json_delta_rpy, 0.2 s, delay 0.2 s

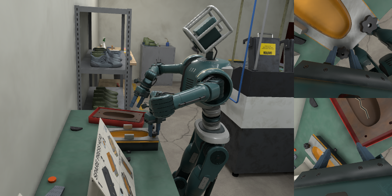R 417 -113 165, 41 12 -90, -45 -84 -32, 80. L 304 120 96, 0 -1 -100, -84 -55 0, 36. Base. Camera 379 1345 697, -2 -95 -31, -100 0 6

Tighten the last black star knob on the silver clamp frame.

{"left": {"grip": 0.43}}
